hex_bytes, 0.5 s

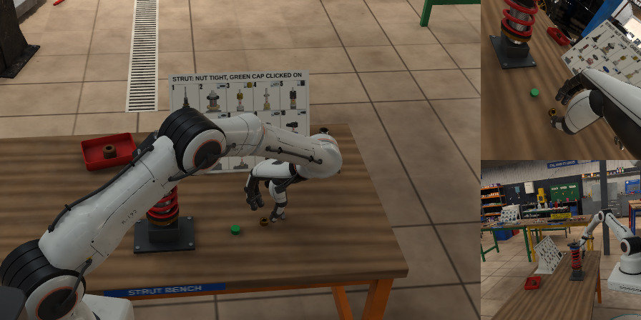R 93 1105 1158, -5 100 -2, -66 -2 75, 42, tips 22 35 177, 33 98 178, 9 98 178, -14 57 94, -30 55 85. Base. Camera 1861, 1 63 78, 100 -2 0

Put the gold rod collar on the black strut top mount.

7FA7F88F1800800800C0A7FE86E7F38007E17F88007D67F280180A7EF7FA7F67E8800800800
